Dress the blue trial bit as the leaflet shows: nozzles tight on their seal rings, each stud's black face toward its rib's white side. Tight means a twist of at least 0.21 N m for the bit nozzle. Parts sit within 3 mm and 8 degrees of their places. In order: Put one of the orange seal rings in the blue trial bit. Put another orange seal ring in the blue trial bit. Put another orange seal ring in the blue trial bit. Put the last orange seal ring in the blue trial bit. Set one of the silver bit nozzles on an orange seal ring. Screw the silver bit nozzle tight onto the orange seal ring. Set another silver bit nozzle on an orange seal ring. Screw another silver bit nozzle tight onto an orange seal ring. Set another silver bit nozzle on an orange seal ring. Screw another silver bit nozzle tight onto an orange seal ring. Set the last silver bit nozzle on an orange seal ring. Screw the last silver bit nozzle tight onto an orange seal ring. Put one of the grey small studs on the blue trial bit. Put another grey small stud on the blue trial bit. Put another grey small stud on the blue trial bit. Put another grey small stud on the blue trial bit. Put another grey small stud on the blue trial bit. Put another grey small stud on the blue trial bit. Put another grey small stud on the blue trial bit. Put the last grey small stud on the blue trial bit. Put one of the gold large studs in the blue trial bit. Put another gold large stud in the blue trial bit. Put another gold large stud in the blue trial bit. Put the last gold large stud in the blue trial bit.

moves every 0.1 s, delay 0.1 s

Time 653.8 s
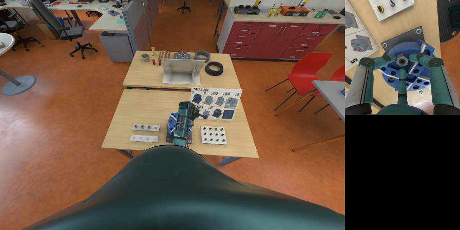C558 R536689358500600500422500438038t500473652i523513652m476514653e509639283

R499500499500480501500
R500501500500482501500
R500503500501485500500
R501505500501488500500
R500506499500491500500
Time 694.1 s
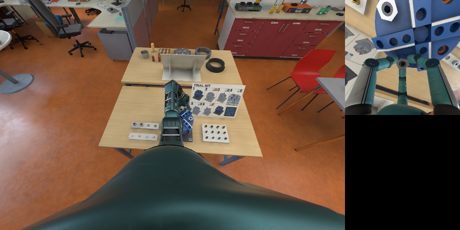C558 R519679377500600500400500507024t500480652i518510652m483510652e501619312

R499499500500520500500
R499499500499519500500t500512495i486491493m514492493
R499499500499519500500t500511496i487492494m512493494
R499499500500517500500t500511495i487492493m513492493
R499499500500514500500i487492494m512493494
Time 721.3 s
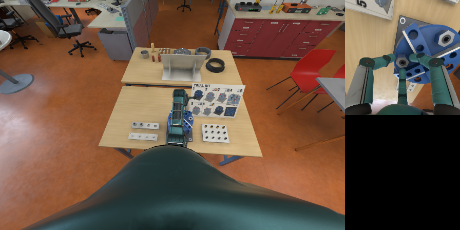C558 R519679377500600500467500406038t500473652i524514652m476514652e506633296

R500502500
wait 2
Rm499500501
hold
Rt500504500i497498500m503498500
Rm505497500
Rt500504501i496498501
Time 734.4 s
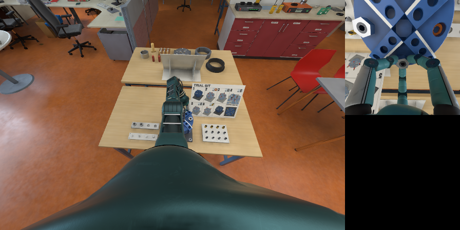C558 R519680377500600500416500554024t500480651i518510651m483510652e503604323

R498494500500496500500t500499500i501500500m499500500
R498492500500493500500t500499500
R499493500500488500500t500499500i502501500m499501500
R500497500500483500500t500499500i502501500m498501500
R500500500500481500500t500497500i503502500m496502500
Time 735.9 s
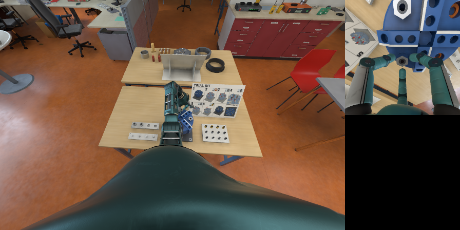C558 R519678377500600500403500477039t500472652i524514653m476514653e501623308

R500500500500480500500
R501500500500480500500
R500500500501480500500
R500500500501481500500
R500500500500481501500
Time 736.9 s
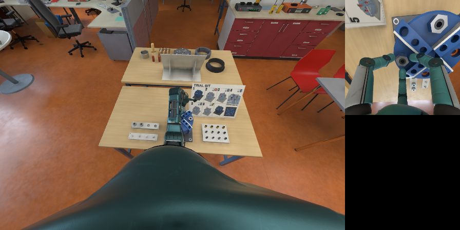C558 R519678377500600500443500418039t500472653i524514653m476514653e505631298

R500505500501492500500
R500504500500495500500
R500503500
R500501500500499500500
hold
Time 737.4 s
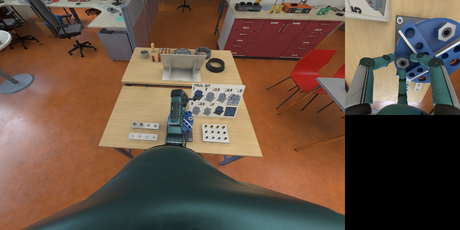C558 R519680378500600500452500412039t500472653i524514653m476514653e505632297

Ri501500500
hold
Rt500503500i498499500m503498500
Rt500505500i496498500m505497500
Rt500505500i496498500m505497500
Rt500505500i496497500m505497500
Rt500501500i499500500m505497500
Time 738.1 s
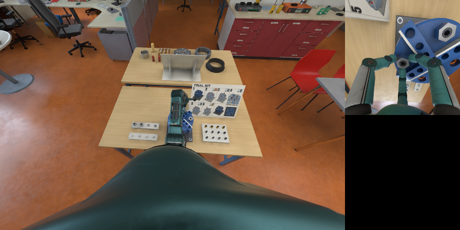C558 R519680377500600500452500412030t500477653i521512653m480511653e505632297

Rm505497500
Rt500504498i495497498m504498498
R500500500500504500500t500510496i488493495m510494494
R500500500500508500500t500513495i484491493m514492492
R500499500500514500500
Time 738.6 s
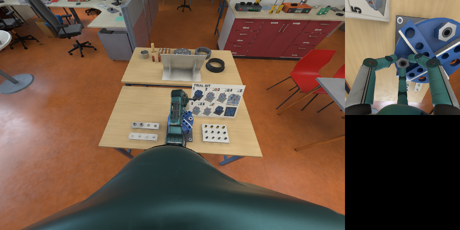C558 R519680377500600500449500414025t500478652i519511652m484509653e505632297

R500499500500518500500i487492493
R500499500500520500500i487492493
R500500500500520500500i487492493
R500500500500520500500
R500499500500520500500
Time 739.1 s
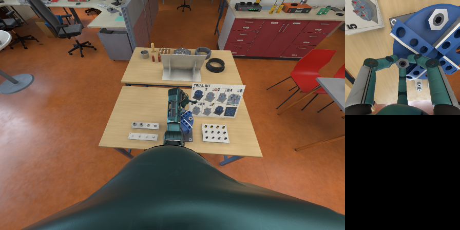C558 R519680378500600500424500434024t500479652i519511652m484509652e503629300

R500500500500520500500
R500500500500520500500
R500499499500520500500
R500499499499520500500
R500499499499520500500
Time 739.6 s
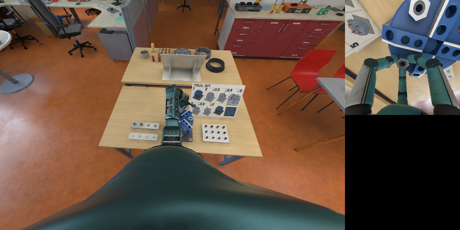C558 R519680378500600501406500465024t500479652i518511652m484509652e502625305

R500499499500520500500
R500499499500520500500
R500499499500520500500
R500499499499520500500
R500499499499521500500i488492494
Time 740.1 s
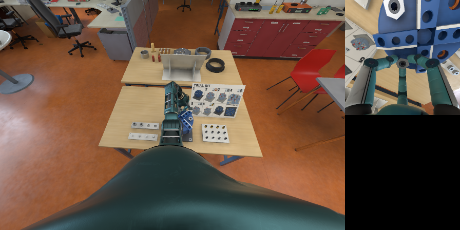C558 R519680377500600501400500500024t500479652i518510652m484510652e501619312

R500498499500521500500i488492494
R499498499500520500500i488492494
R499499499500520500500t500512495i487491493m514491492
R499499499500520500500i487491493m514491492
R499499499500517500500t500513494i485490492m516490490
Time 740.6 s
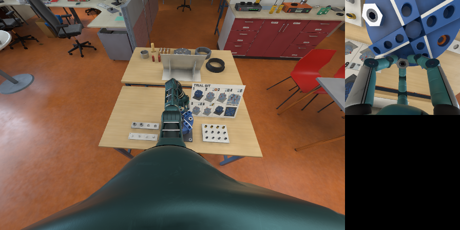C558 R519680377500600501407500536024t500479652i518510652m484509652e502610319

R499499499499513501500t500514493i483489491m518489489
R499499499499509501500t500515493i483489490m519488488
R499499499500506500500i483489490
R499498499500503500500i483489491m519488489
hold
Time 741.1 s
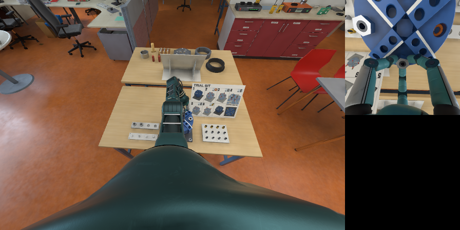C558 R519680377501600500415500553023t500479652i518510652m484509652e502604323

hold
R499498499t500511495i487491493m514491492
R499496498t500504499i495497498m505497498
R499494499500497500500t500499500i501500500m499500500
R499492499500493500500t500499500i501501500
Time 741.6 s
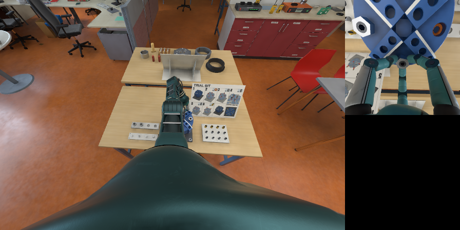C558 R519680377500600500415500553025t500479652i518510652m482510653e502605322

R500493500500487500500t500498500i502501500m500500499
R500497499500482500500t500498499i502501499m499501499
R499500500500480500500t500495500i504503500m495503499
R499501500500480500500t500496500m494504499
R500501501501480500500m495503500
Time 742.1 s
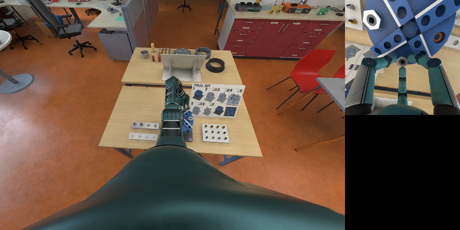C558 R519677377500600500404500529034t500474652i522513652m479512652e501614316

R500501500500479500500m498501500
R500500499500480500500i501501500
R500499500500480500500
R500499500501480500500
R500500500501480500500
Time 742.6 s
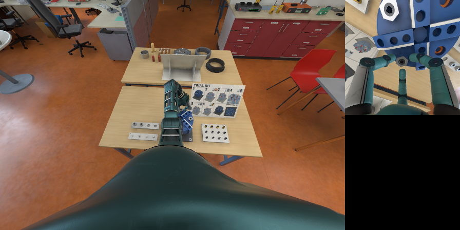C558 R519677377500600500400500493039t500473652i524514652m475514652e501622310

R501501499500480500500
R501500500500480500500
R500500500500480500500
R499500500500480500500
R500500500500480500500
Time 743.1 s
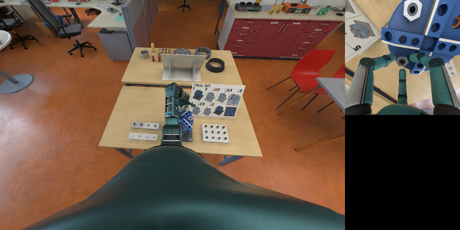C558 R519678377500600500409500458039t500473652i524514652m475514652e502627304

R501500500500480500500
R500500500501480501500
R500500500501480501500
R500500500500480500500
R500500501500480500500
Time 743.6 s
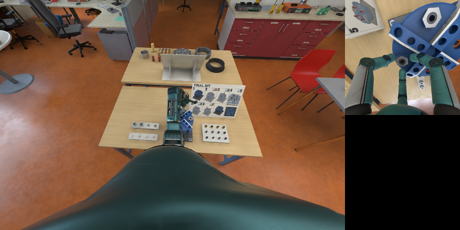C558 R519677377500600500430500429039t500473652i524514652m475514652e504630299

R500500500500480500500
R500500500500481500500
R500501500500481500500
R500503500500483501500
R500504500500487501500
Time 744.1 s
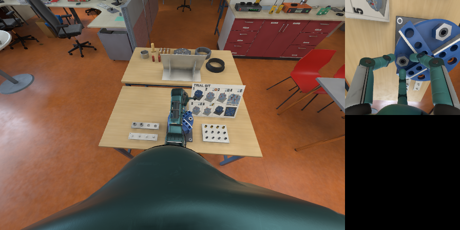C558 R519678377500600500458500409039t500473652i524514652m475514652e506632297

R500504500501491500500
R499503500501494500500
R499502499500497500500
R500502499
hold
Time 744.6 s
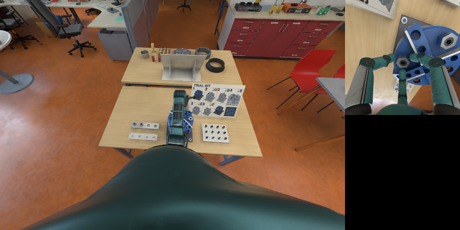C558 R519679377500600500470500405039t500473652i524514652m475514652e506633296

hold
R500500500
Rt500502500i499499501m501499501
Rt500505500i497498500m503498500
Ri497498500m504498500
Rt500505500i496498500m504497500
Rt500505500i496498500m504498500
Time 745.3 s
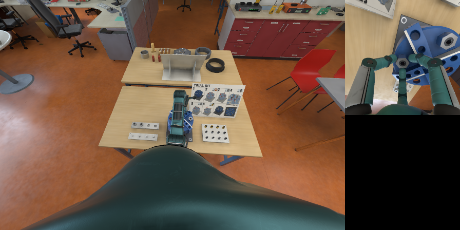C558 R519680377500600500469500405031t500477652i521512652m478512652e506633296

Rt500500501i496498500m504498500
Rt500499500i501500500m504498500
R500500500500503500500m504498500
R500500500500508500500m504497500
R500499500500513500500t500507498i493496497m506497497
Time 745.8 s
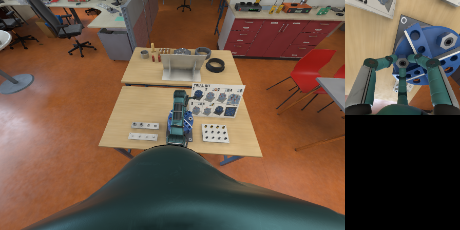C558 R519680377500600500467500406027t500477653i520511653m483510653e506632296

R500499500500517500500t500511496i488493495m510494494
R500499501500519500500t500510496i489494496m509495495
R500499500500519500500t500511495i488493495m510494494
R500499500500519500500t500512495i487492494m512493493
R500499500500519500500
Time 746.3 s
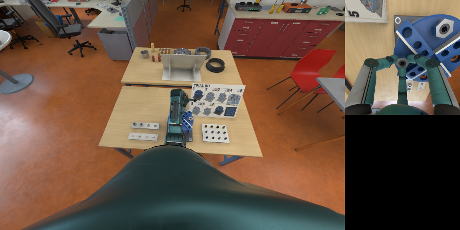C558 R519680377500600500440500420023t500479653i518510652m484509652e504631298

R500499501500519499500
R501499501500519499500
R501499500500519500500
R501499500500519500500t500512495i486492493m513492493
R500499500500520500500i487493493m512493493
